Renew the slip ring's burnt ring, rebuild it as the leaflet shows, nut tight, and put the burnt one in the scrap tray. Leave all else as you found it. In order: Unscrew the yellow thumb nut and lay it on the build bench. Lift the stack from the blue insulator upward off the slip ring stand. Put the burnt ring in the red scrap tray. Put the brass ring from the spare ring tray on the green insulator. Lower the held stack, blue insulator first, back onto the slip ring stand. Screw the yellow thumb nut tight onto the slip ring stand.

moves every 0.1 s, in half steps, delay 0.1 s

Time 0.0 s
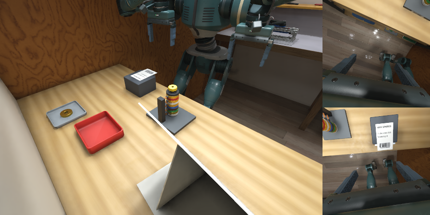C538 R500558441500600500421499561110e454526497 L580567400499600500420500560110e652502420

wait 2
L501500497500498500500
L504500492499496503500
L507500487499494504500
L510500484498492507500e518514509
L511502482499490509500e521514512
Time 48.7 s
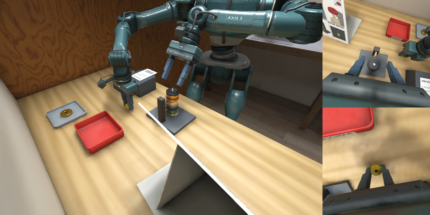C538 R462610390500600501431499572029e459541464 L507571374458582460431499572063e601529372

hold
R499500502
hold
R500500500500500500517 L500506500
L503514500
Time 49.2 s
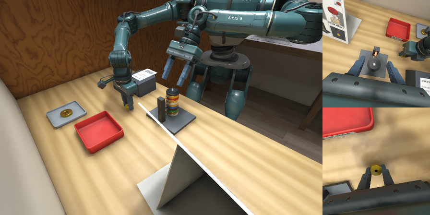C538 R462610391500600501431499573029e459541464 L507572374458582460431499572063e601529372

L503532500
L502552501
R500496500 L499566502
R500488500 L498572499
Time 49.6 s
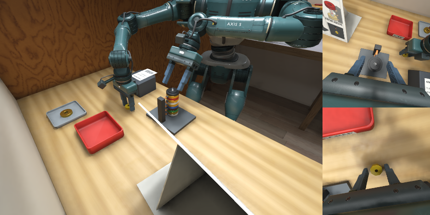C538 R462610391500600501431499573046e459541464 L508580374458582460431499572063e602534372

R500476500 L498564499
R502462501 L500552500e500522503
R502460501 L500538500e498516503
R502468501 L500528500e502512501
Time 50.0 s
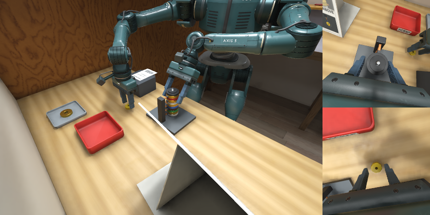C538 R462606391499600501431499572046e459539465 L507591374458582460431499572063e601539373

R500482500 L499518502e499508502
R500492500 L500508500
L500502500
hold
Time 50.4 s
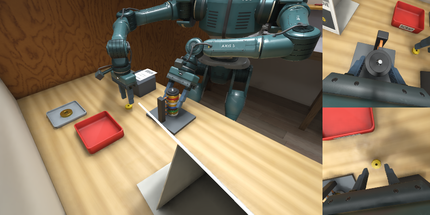C538 R462601391500600501431499572046e458538465 L507595374458582460431499572063e601541373

hold
R503488502498500503518 L500500500500500500460
R509474509494500505500 L500500500500500500460
R517450517486500512500 L500500500500500500460
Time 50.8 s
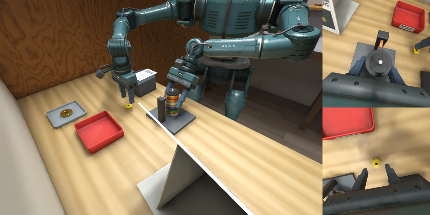C538 R462599391498600500431499573054e458537466 L507595374458582460431499572055e601541373

R526434526483500517500 L500500500500500500460
R530432534479500522500 L499500502500500500490
R533442539477500525500 L499500502500500500490
R535458543476500527500 L499500502500500500490
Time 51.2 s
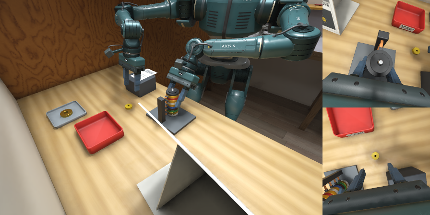C538 R469585398482597484431499573064e454532478 L507595374458582460431500572048e601541374

R535472543476500527500 L500498500
R535484543476500527500 L500490500
R534492542477500525500 L500480500
R530494534480500520500 L502462501
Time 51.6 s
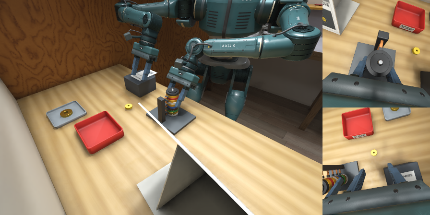C538 R475581406466589469431499573064e453531486 L507595374458582461431499572048e601541373

R521496525485500514500 L504450501
R511498513491500509500 L503442500
L504442501
L503438500e500464497
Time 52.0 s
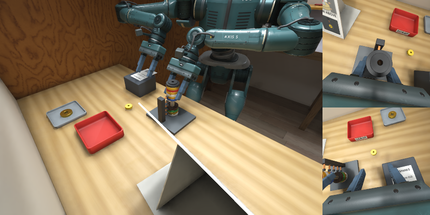C538 R479580410458582461432500573064e453532489 L507585374458582461431499572048e602537373

L504438501e502462497
L503444502
L500462503
L497482500
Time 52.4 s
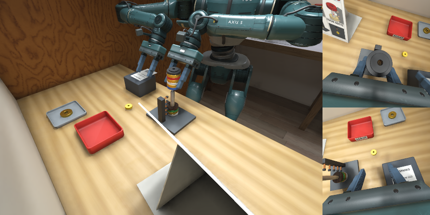C538 R479580410458582461432500573064e453532489 L508574374458582460431500572048e602530372

L497492500
hold
hold
R511502495 L510498493
R527506487 L520498483
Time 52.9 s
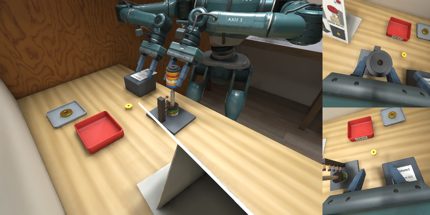C538 R479580410458582461432500573064e453532488 L508573374458582460431499572048e602529372

R552508473e509502433 L539498464
R573508461e519504403 L552498452
R589510453e529508385 L562498441
R594514449e544512379 L564500440
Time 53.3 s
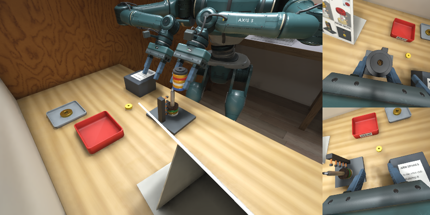C538 R491582404458582461432500573064e456534470 L516573366458582460431499572048e614530368

R591512440 L563494437
R585514431 L565494438
R570518425 L563496437
R550518425 L562496439
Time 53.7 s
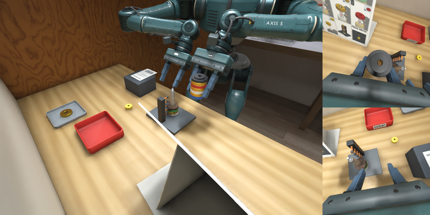C538 R509585391458582461432499573064e468536447 L530573353458582460431499572048e629530366

R512512432 L562498439
R480504443500498500500 L565500438e568498502
R468500459 L564500440e561494505
R474500474 L557496445
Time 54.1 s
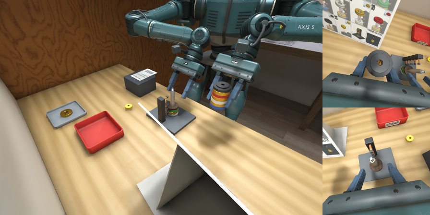C538 R511587378458582462432499573064e472537442 L541573341458582461431499572048e639531366

R485500487 L544492460
L528494476
L513496489
hold
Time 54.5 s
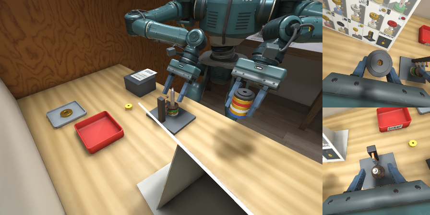C538 R508588375458582461431499573064e472537443 L551572332458582460431499572048e648531367

hold
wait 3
R500498503
L499496502
hold
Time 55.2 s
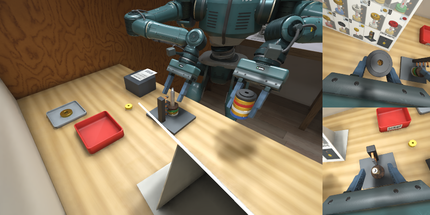C538 R508588375458582461431499573064e472537443 L551572332458582460431499572048e647531367

R500500500
hold
R500506500
R501518498
R502530497
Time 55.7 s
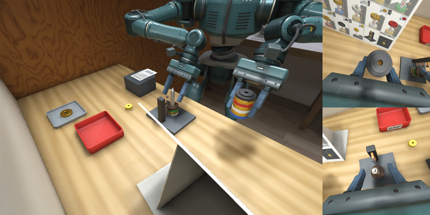C538 R508589375458582461431499573064e472538443 L551572332458582460431499572048e647531367

R502536497
R501536498
R500530500
R500520500
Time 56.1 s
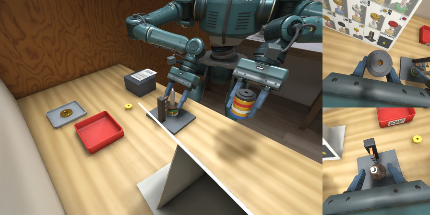C538 R508596374458582461431499573064e473540443 L551572332458582460431499572048e647531367

hold
R502502501
hold
R499500502500500500460
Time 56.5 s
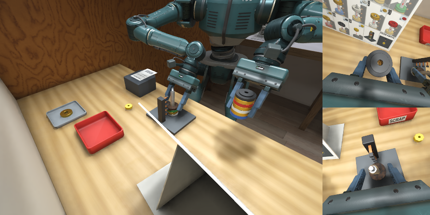C538 R508597374458582461431499573064e473542443 L551572332458582460431499572048e647531367

R499500502500500500460
R500498500500500500460
R500498500500500500460
R503498500500498500490
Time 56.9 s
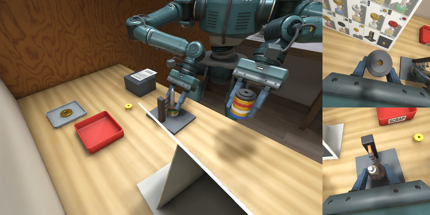C538 R508598374458582461431499573047e473542443 L551572332458582460431499572048e647531367

R502498501500498500490
R500494500498500499490
R500486500
R501470498500500500500
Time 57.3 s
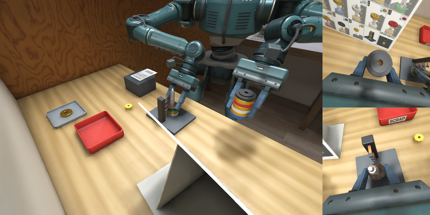C538 R508596374458582461431500572047e472541443 L551572332458582460431499572048e647531367

R503456500
R503444500
R500434500
R500430500
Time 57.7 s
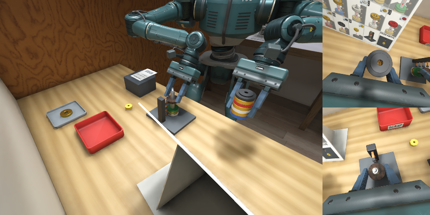C538 R508586374458582461431499572047e472536443 L551572332458582460431499572048e647531367

R500430500
R501440498
R498454499
R500474500
